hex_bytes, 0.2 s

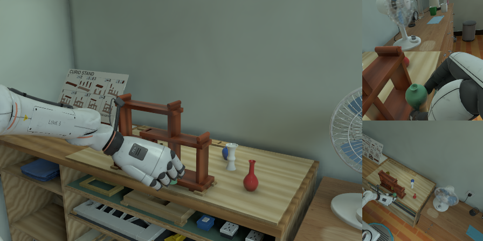R -26 402 851, 37 71 60, 85 1 -53, 13, tips 22 42 176, 22 89 178, 10 64 88, -14 61 80, -31 60 72. Base. Camera 475, 0 28 96, 100 0 0

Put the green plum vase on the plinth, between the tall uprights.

83583B846800800800FFF800800800800800800800800800800800800800800800800800800
